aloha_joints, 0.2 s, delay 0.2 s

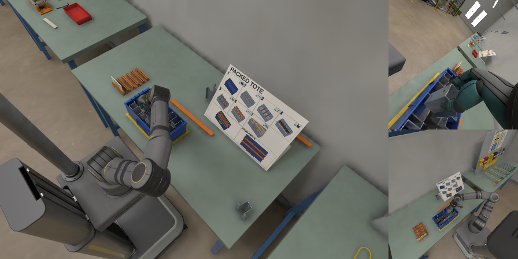R joints -100 -57 -71 131 -26 53 -48, 322 138 196, 0 1 -100, -1 100 1, 29, tips 13 18 105, 18 58 106, 3 59 106. Torso joints 587. Base. Camera 61 -450 1031, 36 39 -85, 74 -67 0
[-1.742, -0.994, -1.240, 2.285, -0.457, 0.921, -0.837, 0.35, 0.013, 0.018, 0.105, 0.018, 0.058, 0.106, 0.003, 0.059, 0.106, 0.587, 0.000, 0.000, 0.000]

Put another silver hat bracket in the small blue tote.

[-1.720, -0.996, -1.243, 2.327, -0.479, 0.879, -0.843, 0.17, 0.015, 0.038, 0.100, 0.017, 0.045, 0.102, 0.004, 0.052, 0.103, 0.587, 0.000, 0.000, 0.000]
